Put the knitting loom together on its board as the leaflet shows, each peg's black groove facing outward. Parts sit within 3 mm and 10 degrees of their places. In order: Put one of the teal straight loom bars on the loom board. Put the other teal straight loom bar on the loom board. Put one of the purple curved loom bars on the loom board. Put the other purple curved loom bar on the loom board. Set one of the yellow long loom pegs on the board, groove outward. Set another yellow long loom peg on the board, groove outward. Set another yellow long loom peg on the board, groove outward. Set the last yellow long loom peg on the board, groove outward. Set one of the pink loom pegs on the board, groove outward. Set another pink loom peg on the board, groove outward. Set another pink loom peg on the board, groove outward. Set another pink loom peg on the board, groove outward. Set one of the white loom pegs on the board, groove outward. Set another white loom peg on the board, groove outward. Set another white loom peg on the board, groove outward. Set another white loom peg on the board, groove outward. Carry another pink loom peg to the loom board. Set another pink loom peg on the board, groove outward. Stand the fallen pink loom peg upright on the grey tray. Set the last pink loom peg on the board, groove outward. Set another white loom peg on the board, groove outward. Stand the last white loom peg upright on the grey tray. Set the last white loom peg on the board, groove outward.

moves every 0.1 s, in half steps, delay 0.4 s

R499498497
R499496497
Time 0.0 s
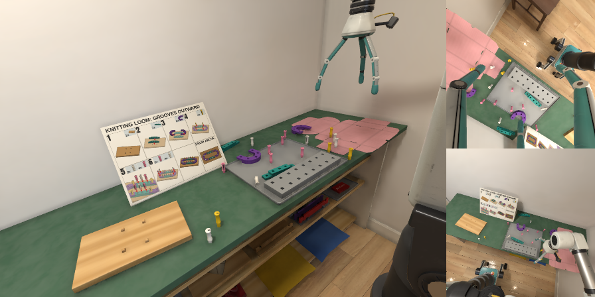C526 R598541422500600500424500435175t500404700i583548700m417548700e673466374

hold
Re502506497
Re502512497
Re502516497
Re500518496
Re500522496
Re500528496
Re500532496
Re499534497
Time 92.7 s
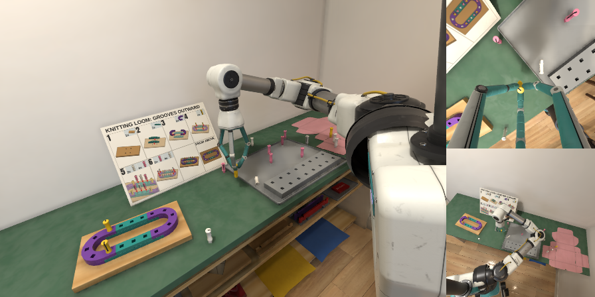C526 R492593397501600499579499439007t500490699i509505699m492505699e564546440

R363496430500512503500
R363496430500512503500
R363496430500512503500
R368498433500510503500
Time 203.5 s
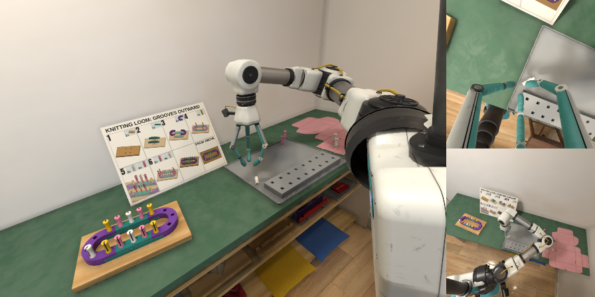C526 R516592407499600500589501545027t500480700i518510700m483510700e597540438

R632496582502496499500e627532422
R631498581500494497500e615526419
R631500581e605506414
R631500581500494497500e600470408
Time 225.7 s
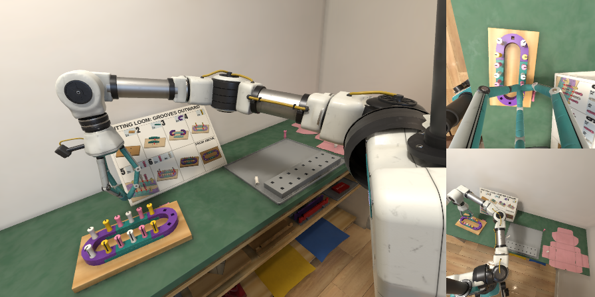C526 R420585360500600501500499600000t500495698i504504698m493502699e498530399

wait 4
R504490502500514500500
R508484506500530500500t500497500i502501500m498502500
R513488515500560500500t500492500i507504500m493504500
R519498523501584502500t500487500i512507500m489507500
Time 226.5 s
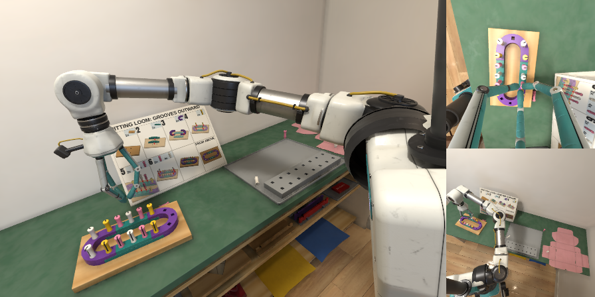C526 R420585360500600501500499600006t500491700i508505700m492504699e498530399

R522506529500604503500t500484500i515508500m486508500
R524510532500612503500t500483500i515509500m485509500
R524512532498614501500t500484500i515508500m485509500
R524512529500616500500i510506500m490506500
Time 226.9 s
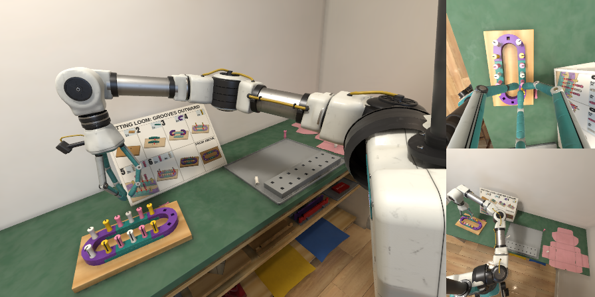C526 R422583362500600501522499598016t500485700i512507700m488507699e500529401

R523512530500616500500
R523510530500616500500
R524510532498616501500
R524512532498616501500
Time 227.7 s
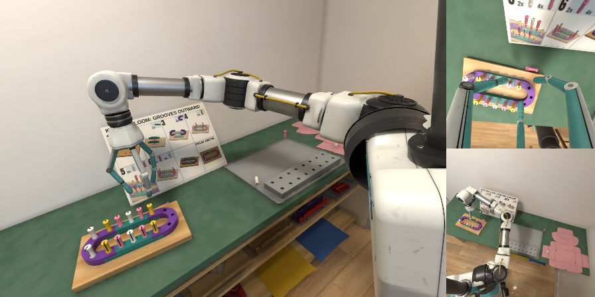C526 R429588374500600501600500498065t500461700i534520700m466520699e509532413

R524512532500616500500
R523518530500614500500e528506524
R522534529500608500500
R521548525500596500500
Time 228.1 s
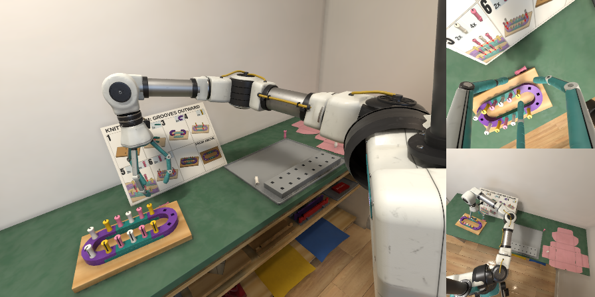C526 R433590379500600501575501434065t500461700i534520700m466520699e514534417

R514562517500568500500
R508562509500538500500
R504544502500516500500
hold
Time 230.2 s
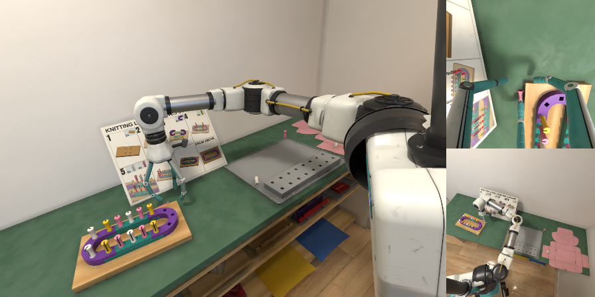C526 R442609389500600500496500400065t500461700i534520700m466520699e523542425

R502506499
R500506497
R500506497
R500506497
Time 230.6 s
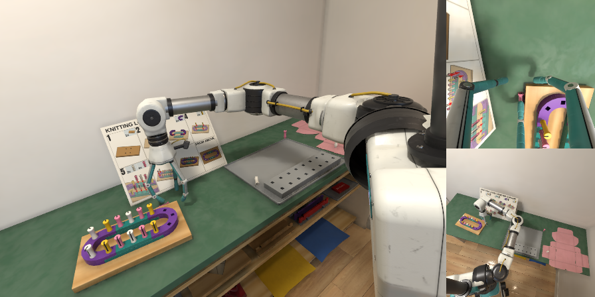C526 R442611389500600500497500400065t500461700i534520700m466520699e524543426

hold
hold
R503500497
hold
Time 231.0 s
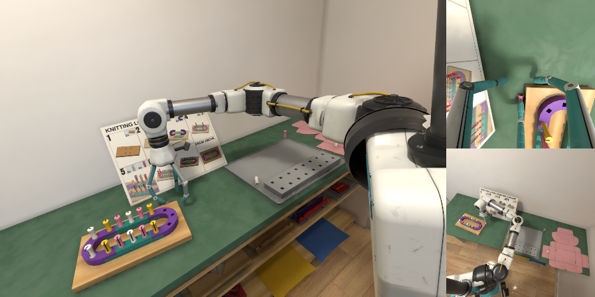C526 R442612390500600500497500400065t500461700i534520700m466520699e524544426

R504500499m499500501
R511500504
R521500509
R530500514
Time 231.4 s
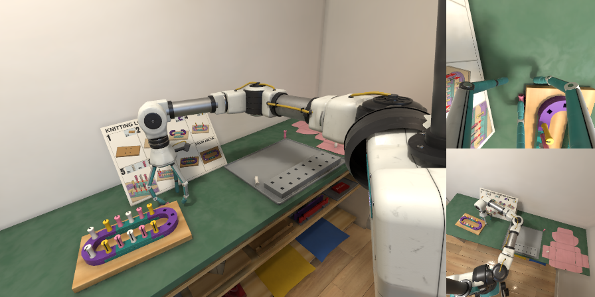C526 R442612389500600500497500400065t500461700i534520700m466520699e524544426

R534502516m502499500
R535502517m503499500
R535502517
R534500516
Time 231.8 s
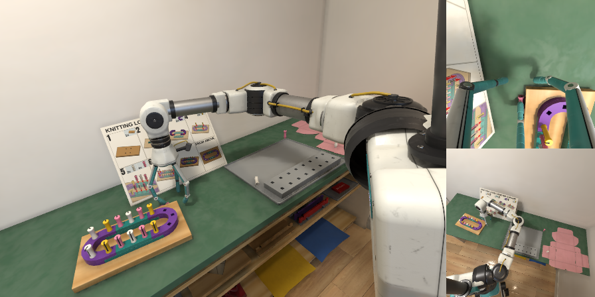C526 R444612390500600500497500400067t500461700i534520700m464521700e527544427

R534496513
R534496513
R529496512m499500500
R519498507
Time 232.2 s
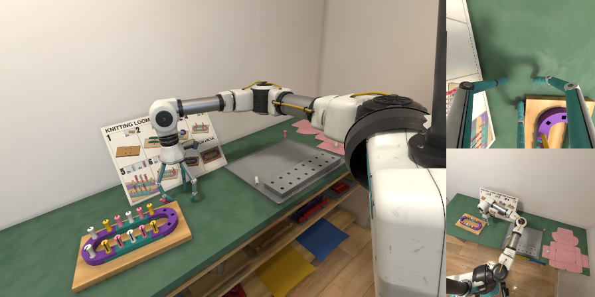C526 R450613393500600500497500400066t500461700i534520700m466520700e531544430

hold
hold
hold
hold
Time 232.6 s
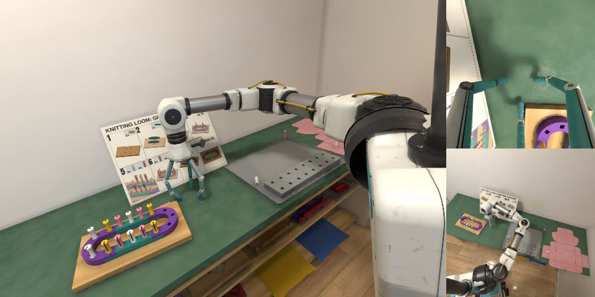C526 R456613396500600500497500400065t500461700i534520700m466520700e537544433

R499476498
R493458495t500497500i502501500m498501500
R472448482502502499500t500492500i507504500m493504500
R445456465503504497500t500487500i511507500m489507500
R422472453503506495500t500484500i514508500m486508500
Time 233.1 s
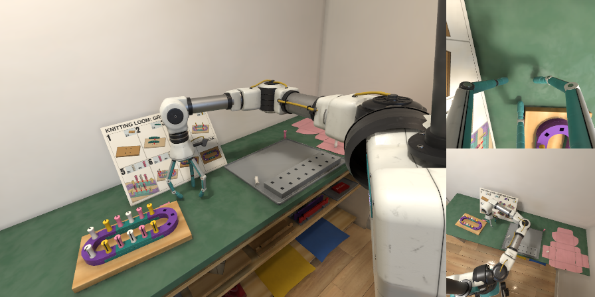C526 R456612397500600500497500400066t500461700i534520700m466520700e537544433

R414488450503506495500t500483500i515509500m485509500
R434506459503504495500
R460518474
R483516489
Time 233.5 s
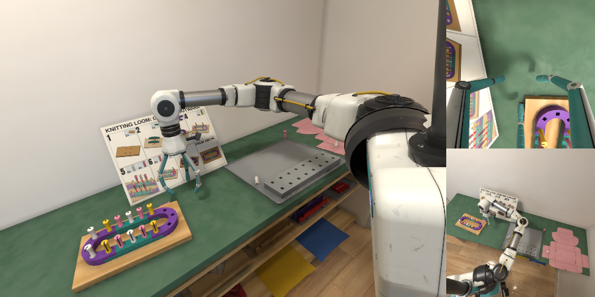C526 R448605393502600501495501400092t500447700i545526700m455526700e528541428

hold
hold
hold
R500510497
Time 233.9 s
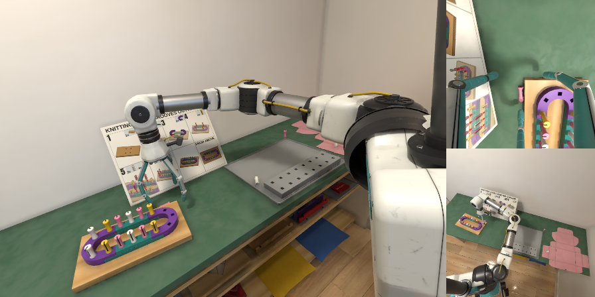C526 R440607388505600502493502400115t500436700i555532700m445532700e518541421

R499524498
R499530498
R502528499e501510502
R504520499
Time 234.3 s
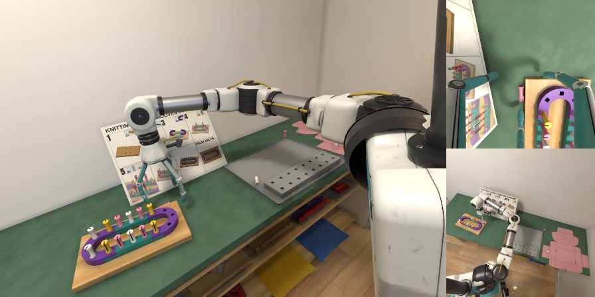C526 R439607388504600502493502400115t500436700i555532700m445532700e518541421

R511516501
R518508506
R525504508
R527498511
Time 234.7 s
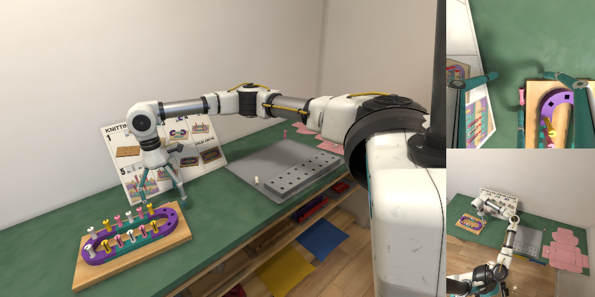C526 R439613388504600502494502400115t500436700i555532700m445532700e518543422

R529498512
R529498512
R530498511
R529496510
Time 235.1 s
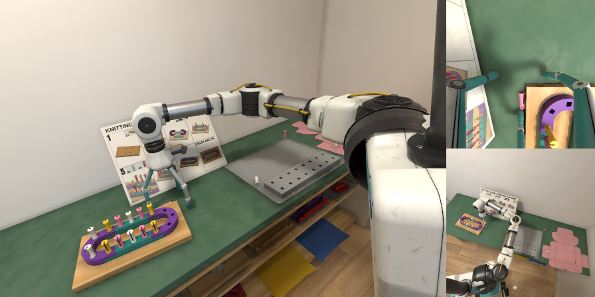C526 R443614389504600502493502400115t500436700i555532700m445532700e521544424

R529496510
R527498511
R527498511
hold
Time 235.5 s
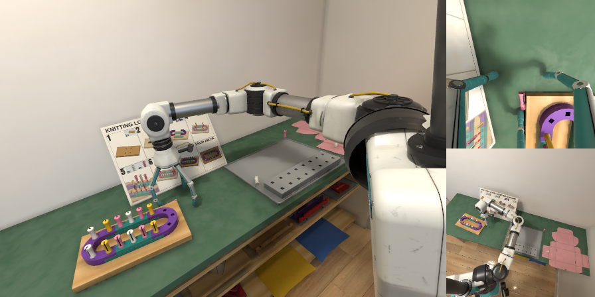C526 R448614392504600502493502400115t500436700i555532700m444532700e526544427

hold
R503498497
hold
hold
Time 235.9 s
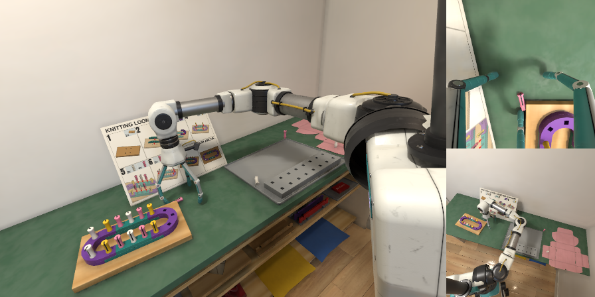C526 R452614394504600502493502400115t500436700i555532700m444532700e530544429

hold
hold
R502498499
hold
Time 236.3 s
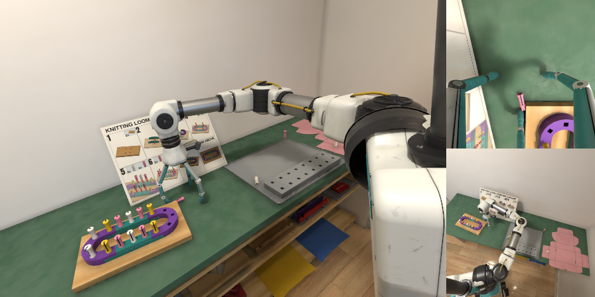C526 R452614394504600502493502400115t500436700i555532700m444532700e530544429

hold
R494484500501514502500
R484472500501530502500t500502500i498499500m502499500
R470462502501556504500t500508500i493496500m507496500
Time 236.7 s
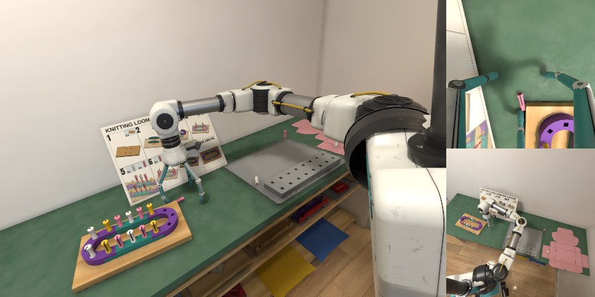C526 R452614394504600502493502400115t500436700i555532700m444532700e530544430

R460462502501578504500t500511500i490494500m510494500
R454462505500590506500t500511500i490494500m510494500
R453464503500590506500t500511500i490494500m510494500
R461474504500574506500t500512500i490494500m510494500
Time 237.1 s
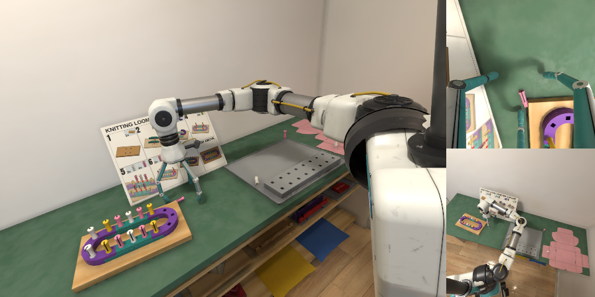C526 R450611395503600502478502402110t500439700i553531700m447531700e529543429

R473488502501554504500t500512500i490494500m510494500
R486496502500530503500t500512500i490494500m511494500
Rt500512500i489494500m511494500
Rt500513500i489494500m511494500
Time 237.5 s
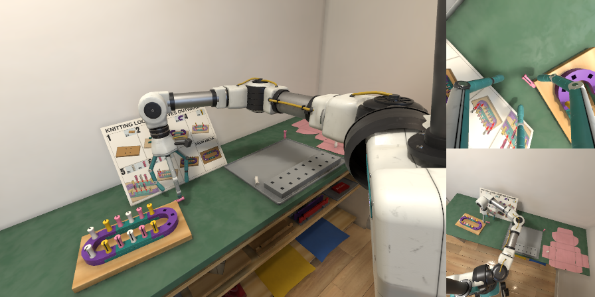C526 R442605396501600500433501426079t500455700i540523700m460523700e525541426

Rt500513500i489494500m511494500
Rt500506500i490494500m511494500
Rt500505498i494496498m506496498
Rt500503500i498499500m502499500
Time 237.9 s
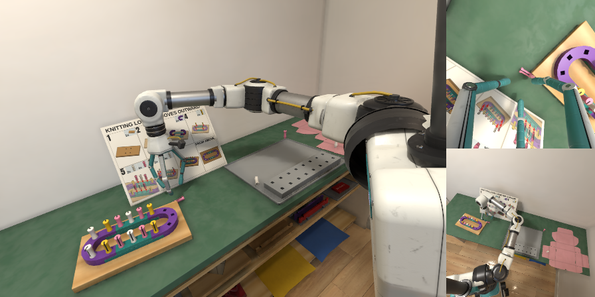C526 R440605396500600500423500436047t500471700i526515700m473515700e524541425

R503500495503500497500t500502500i498499500m502499500
R518506487508502491500t500504499i493496498m507496498
R533514477514506483500t500501500i499499500m501499500
R542526472519506479500t500505499i496497499m504497499
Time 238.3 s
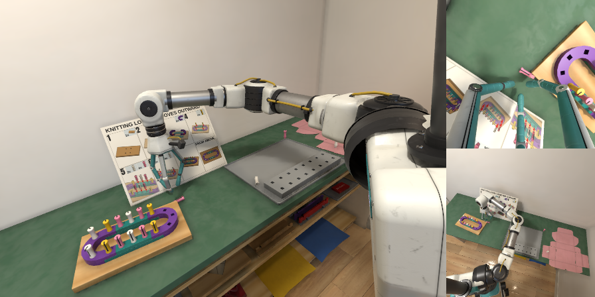C526 R440605396500600500423500436027t500480699i517510699m483510699e524541425

R538534473517506480500t500499501i503502502m497502502
R526538484511504485500
R512534490i503502501m497502501e492510494
R505522496
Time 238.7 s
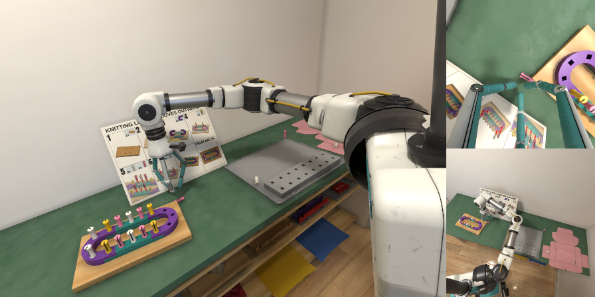C526 R445608394508599506422510438020t500483699i514508699m486508699e521540424

hold
hold
Rt500503500i497498500m503498500
R502498499t500505500i495497500m505497500
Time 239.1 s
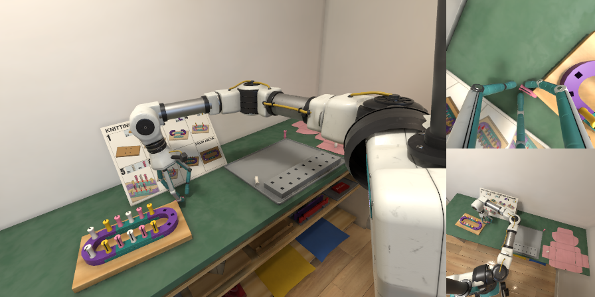C526 R448614392514598511422518440024t500482699i516509700m484509700e519541422

Rt500505500
Rt500505500i495497500m505497500
Rt500501499i498498499m503498499
Rt500505498i493496497m507496497
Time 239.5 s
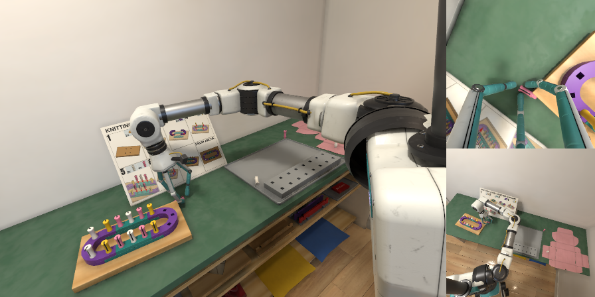C526 R448614392514598511422518440018t500485699i513508700m487508700e519541422

Rt500507497i489495495m510494495
Rt500506498m510495496
Ri490496497
hold
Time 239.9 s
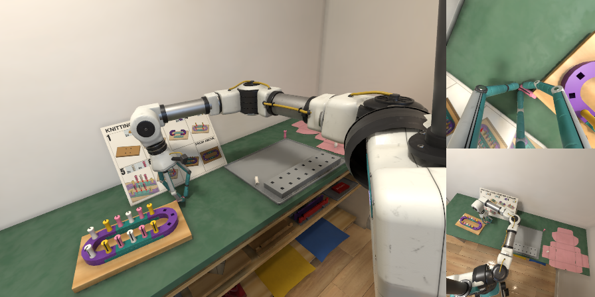C526 R448614392514598511422518440009t500489698i511505699m490505699e519541422

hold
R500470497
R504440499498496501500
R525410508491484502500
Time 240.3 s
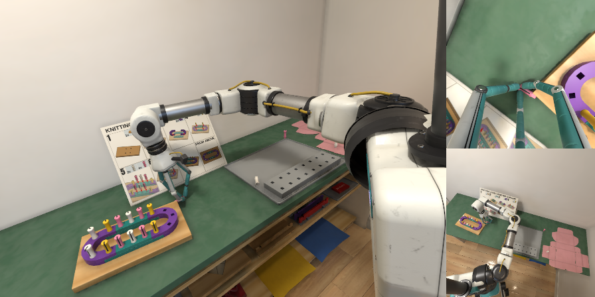C526 R448614392514598511422518440007t500491698i509504699m491504699e519541422

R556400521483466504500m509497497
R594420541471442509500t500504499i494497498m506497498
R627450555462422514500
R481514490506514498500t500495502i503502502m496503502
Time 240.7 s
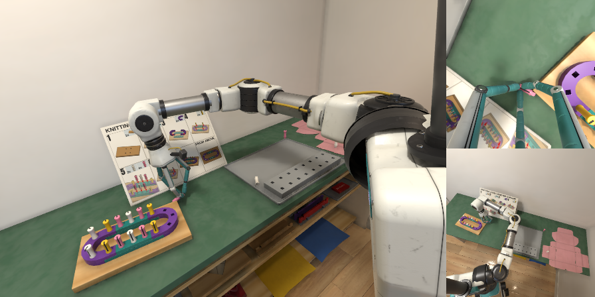C526 R449606392513599510424517437000t500493697i505502698m495502697e521538423

Rt500499501i498499500m502500500
Rt500504499i492496497m508496497
hold
Rt500505498
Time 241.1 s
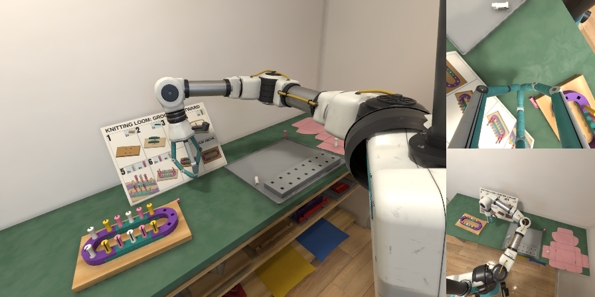C526 R464597400506600497446501416000t500492698i505503698m495502698e541538434

Rt500498502i503503502m497503502
hold
hold
R500496494i502501500
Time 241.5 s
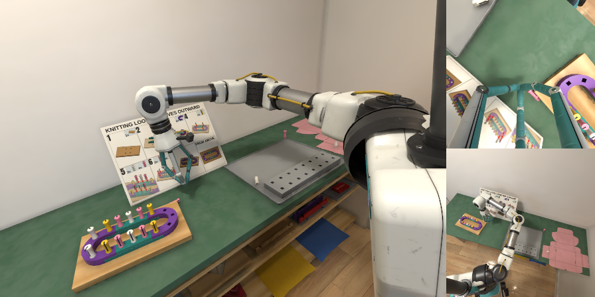C526 R453600394512599506429513430000t500493698i505502698m495502698e526536426

Rm499500500
R496496495
R483490496498500504500
R464486494498502510500t500497500i502501500m497502500
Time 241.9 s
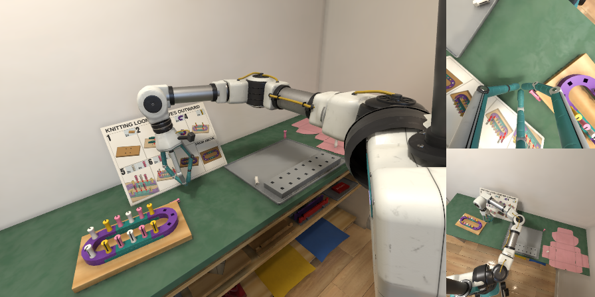C526 R453600394511599506429512430005t500491700i508505700m493505700e526537426

R434494490494504515500t500493500i505503500m494503500
R419506490493504519500i505503500m495503500
R428524492493504516500
R454532495
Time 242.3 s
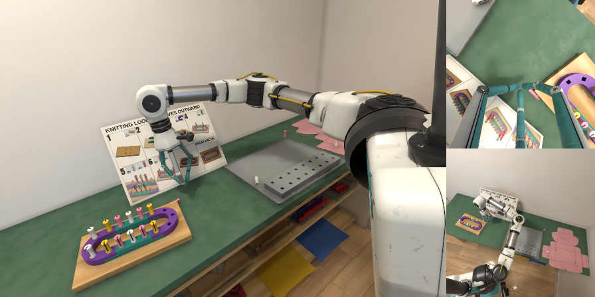C526 R450599394509599505429510430007t500490700i509505700m491505700e525536426

R481524495500502506500
hold
hold
hold
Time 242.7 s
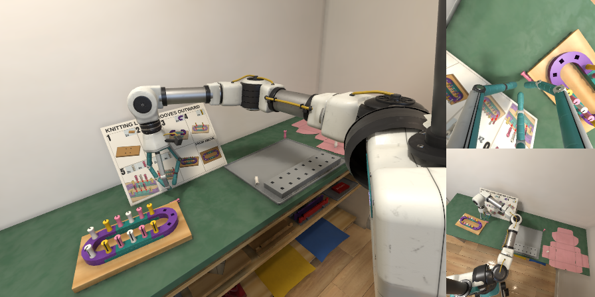C526 R438603393501600501427501432019t500484700i514508700m486508700e520539423

R508476504
R522454513500502500500t500498500i502501500m498501500
R555446540498506501500t500496500i504502500m496502500
R587456566500508500500i503502500
